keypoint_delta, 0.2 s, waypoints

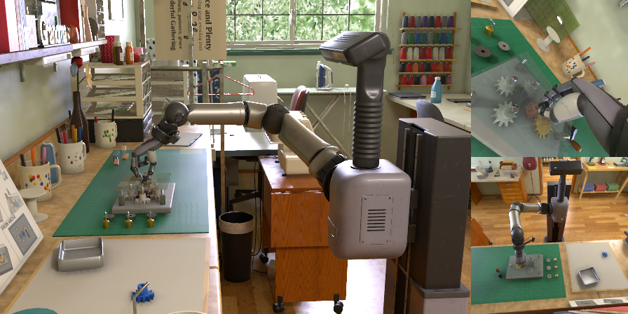R -262 418 1500, 0 100 0, -100 0 -6, 7, tips 13 29 104, 20 48 105, 5 49 106, -8 34 50. Base. Camera 496, 0 23 97, 100 0 0

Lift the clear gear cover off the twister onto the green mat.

R501478500493500499507500500t502515494i498492497m500492496r500501498 B500500500
